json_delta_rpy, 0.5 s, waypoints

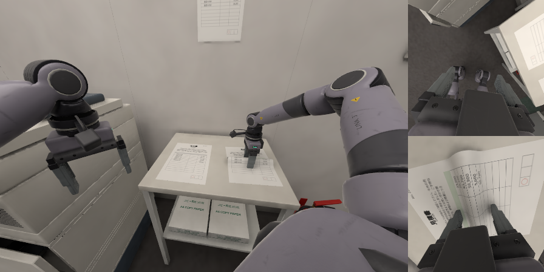R 422 -539 743, 0 0 -100, -75 66 0, 67. L 465 -5 922, 0 0 -100, 0 -100 0, 94. Camera 131 -54 1157, 71 -53 -47, -60 -80 0

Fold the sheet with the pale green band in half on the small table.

{"right": {"position": {"x": -0.3, "y": 0.0, "z": -1.0}, "rotation": {"roll": -0.3, "pitch": 0.2, "yaw": 0.0}, "grip": 0.50}, "left": {"position": {"x": 0.2, "y": -0.3, "z": -0.1}}}
